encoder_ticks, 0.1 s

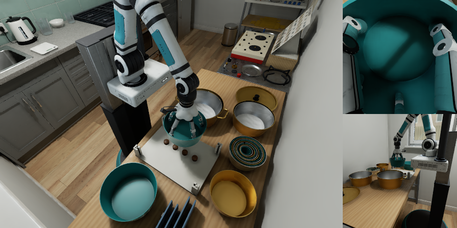R joints 6 8 134 -1 38 -86, 428 -39 188, 0 -1 -100, 16 99 -1, 148, tips 0 -87 144, 79 -27 150, 48 64 151, -48 63 152, -78 -27 151. Torso joints 763. Base. Camera 706 -472 835, -43 52 -74, 79 61 -3
2114,2139,3571,2040,2479,1071,148,0,-87,144,79,-27,150,48,64,151,-48,63,152,-78,-27,151,763,0,0,2048

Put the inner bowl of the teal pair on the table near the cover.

2020,2128,3585,2049,2477,1158,158,0,-120,126,122,-40,118,75,104,119,-75,104,118,-122,-40,118,763,0,0,2048
